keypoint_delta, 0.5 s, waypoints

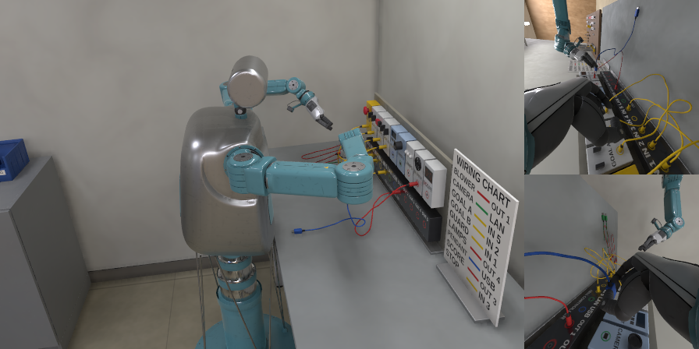R 285 722 1491, 60 75 29, -44 0 90, 5, tips 17 33 107, 18 60 108, 6 45 62. L 219 692 1800, 66 75 6, -9 1 100, 11, tips 18 -28 106, 18 -66 107, 6 -43 74. Base. Camera 921, -4 44 90, 100 9 0

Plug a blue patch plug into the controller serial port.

R532592577507499455524499449t503517491i503484490m500499500 L500500500500500505501500496t500500500i500501500m500500499
